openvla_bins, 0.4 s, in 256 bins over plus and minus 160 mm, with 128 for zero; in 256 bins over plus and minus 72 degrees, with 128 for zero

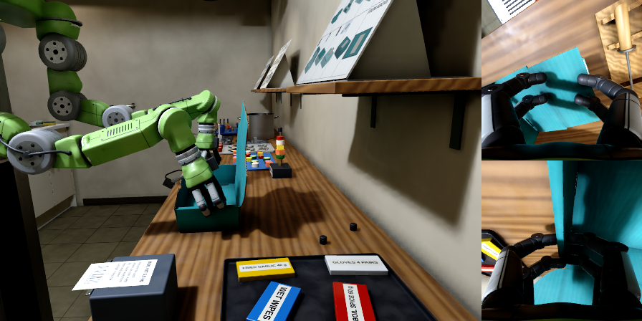R -57 131 817, 43 88 22, -4 -22 97, 7, tips 19 -9 129, 18 14 131, -18 11 131, -18 -1 123. L -128 49 1160, -4 99 14, 41 -12 90, 41, tips 18 29 131, 18 -28 131, -18 -29 131, -18 28 130. Base. Camera 361, -3 -98 -21

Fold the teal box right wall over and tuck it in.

126 135 123 128 128 128 0 127 128 129 128 128 128 128 128 129 128 128 130 127 137 142 128 134 130 96 128 129 128 128 127 128 128 128 128 128 130 129 128 128 128
